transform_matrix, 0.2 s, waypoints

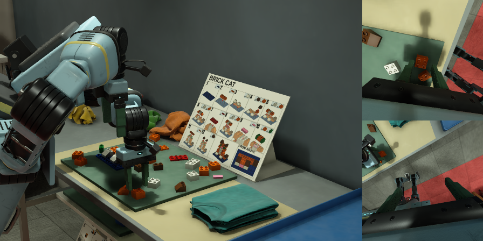R 317 -294 1139, 0 0 -100, 0 -100 0, 110. L 445 -53 857, 0 0 -100, -98 -20 0, 44. Base. Camera -59 -1663 1613, 36 88 -31, 92 -38 -1
right matrix: 1.000 0.000 0.001 0.317 0.000 -1.000 0.000 -0.294 0.001 0.000 -1.000 1.139; gripper: 0.110
left matrix: 0.198 -0.980 -0.003 0.445 -0.980 -0.198 -0.004 -0.053 0.004 0.004 -1.000 0.857; gripper: 0.044
base: 0.000 0.000 0.000

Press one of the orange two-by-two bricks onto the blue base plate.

left matrix: 0.200 -0.980 -0.004 0.447 -0.980 -0.200 -0.004 -0.053 0.003 0.005 -1.000 0.841
